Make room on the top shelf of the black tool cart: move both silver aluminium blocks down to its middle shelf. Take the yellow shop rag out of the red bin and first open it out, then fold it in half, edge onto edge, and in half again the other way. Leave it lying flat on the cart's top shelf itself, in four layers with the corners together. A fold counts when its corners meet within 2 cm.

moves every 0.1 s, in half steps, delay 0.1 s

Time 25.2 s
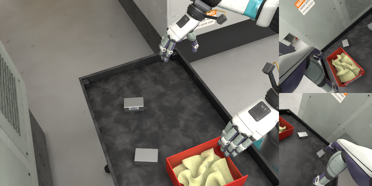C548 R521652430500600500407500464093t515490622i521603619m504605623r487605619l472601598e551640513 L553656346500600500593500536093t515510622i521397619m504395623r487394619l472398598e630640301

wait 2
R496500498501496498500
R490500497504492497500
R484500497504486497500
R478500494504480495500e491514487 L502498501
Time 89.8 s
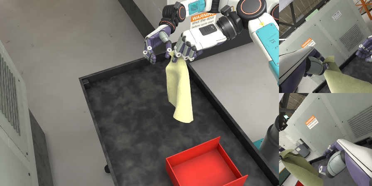C548 R505654430519526405402500481033t515524622i521572623m504572623r487572619l472574608e573667538 L519632399459591492589542517000t518446619i516431623m506463583r492471564l483469557e592627335

hold
R501500498500498500500 L501500498500506500500
R501502498500494500500 L501500498500512500500
R500506496500492500500 L501498498500518500500
R500510496500490500500 L501498498500524500500
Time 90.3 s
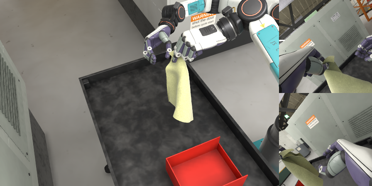C548 R505654429522526406403500478033t515524622i521572623m504572623r487572619l472574608e572669537 L519633399458591494590542512000t518446619i516431623m506463583r492471564l483469557e594628332

R501510494500488500500 L503500499500530500500
R501510494500486500500 L502500496500534500500
R502512492500486500500 L500498496500536500500
R500512491500486500500 L499498497502536501500
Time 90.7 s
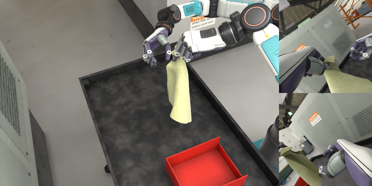C548 R505657428530526408405500468033t515524622i521572623m504572623r487572619l472574608e570673533 L519633399458591504590542490000t519446619i516431623m506463583r492471564l483469557e597634326

R500512491500484500500 L501498498502538501500e516518477
R500512491500484500500 L501500498501538498500
R501512494500484500500 L500498496500538500500
R501512494500484500500 L499500497500538500500
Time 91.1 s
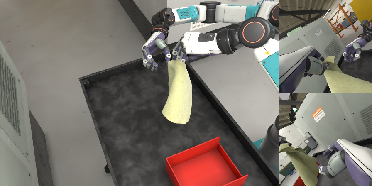C548 R505660426541526413410500457033t515524622i521572623m504572623r487572619l472574608e566678528 L519632399462591516584542465000t519446619i516431623m506463583r492471564l483469557e600638321

R500512491500486500500 L499500497500538500500
R500512491500486500500 L501498498502538501500
R502512492500484500500 L501498498502538501500
R502512492500484500500 L498500499500538500500
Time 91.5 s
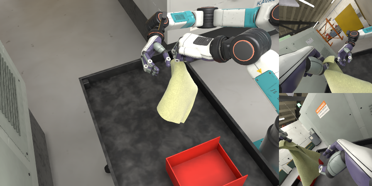C548 R506663425551526418415500447033t515524622i521572623m504572623r487572619l472574608e563681522 L519632399467591527570542442000t519446619i516431622m506463583r492471564l483469557e599644321

R500514491500484500500 L498500499500538500500
R502512492500484500500 L498500499500538500500
R502512492500486500500 L499498497500534500500
R502510492500488500500 L500500500500530500500
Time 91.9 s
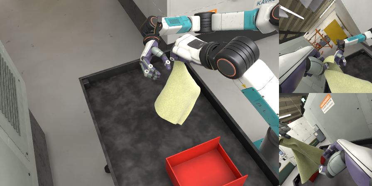C548 R506666423561526425422500437033t515524622i521572623m504572623r487572619l472574608e560683517 L519632399477591535551542425000t519446619i516431622m506463583r492471564l483469557e594647326

R501508494500490500500 L500500500498526499500
R502506496500492500500 L500500500498522499500
R501504498500494500500 L500498500500516500500
R501502498500496500500 L500498500500510500500
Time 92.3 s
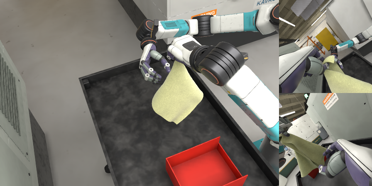C548 R506668422566526429427500432033t515524622i521572623m504572623r487572619l472574608e558684513 L519633399484591539536542416000t519446619i516431622m506463583r492471564l483469557e591647331

R501502498
hold
R502498501
hold
